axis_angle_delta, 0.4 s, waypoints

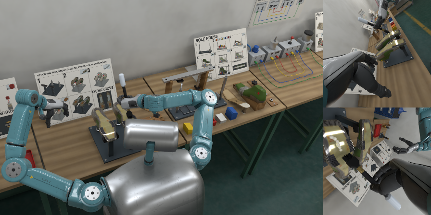R 521 -75 303, 90 -18 -40, 13 98 -15, 9, tips 15 33 124, 21 58 125, 4 57 126. L 514 260 291, 0 0 -100, -42 91 0, 85, tips 15 3 125, 21 -97 125, 4 -97 125. Base. Camera -572 400 1433, 60 -38 -70, -45 -89 9

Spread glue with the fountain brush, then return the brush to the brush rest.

right position: 3.7 0.1 -0.1; rotation: 0.15 0.99 -0.01 3.2; gripper: 0.0; thumb: 0.0 1.6 -0.5; index: -0.1 -0.9 -0.4; middle: 0.0 -0.7 -0.3
left position: 0.0 0.0 0.2; rotation: -0.36 -0.92 -0.14 0.2; thumb: 0.0 0.0 0.0; index: 0.0 0.0 0.0; middle: 0.0 0.0 0.0
base: 0.0 0.0 0.0
